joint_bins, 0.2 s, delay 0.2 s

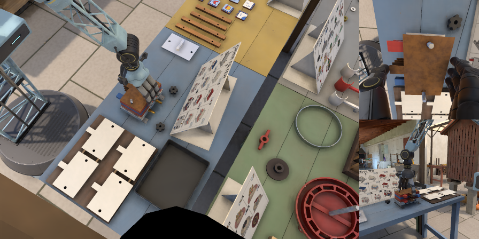R joints -18 43 6 104 -9 32 34, 674 249 109, 2 0 -100, 100 -8 2, 149, tips 0 -88 176, 30 85 178, 0 85 179, -30 85 178. Torso joints 580. Base. Camera 1105 -264 1222, -16 38 -91, 89 45 3

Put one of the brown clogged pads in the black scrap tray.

128 128 128 128 128 128 128 218 128 128 130 128 128 129 128 129 129 128 128 129 128 128 128 128
